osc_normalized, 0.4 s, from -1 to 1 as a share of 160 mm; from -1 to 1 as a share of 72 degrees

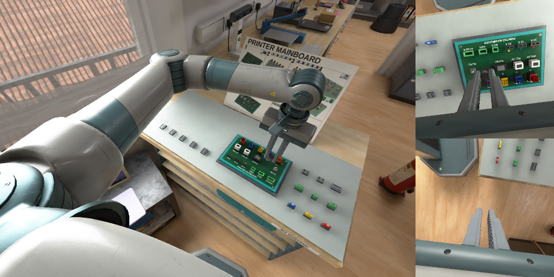R 343 -341 1087, 0 0 -100, 99 -16 0, 13. L 509 -7 927, 0 1 -100, 16 99 1, 17. Base. Camera 123 31 1423, 56 28 -78, 45 -90 0

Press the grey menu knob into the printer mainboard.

[0.000, 0.000, 0.000, 0.000, 0.000, 0.000, 0.80, -0.011, -0.080, -0.091, 0.000, 0.000, 0.000, 1.00, 0.000, 0.000, 0.000]
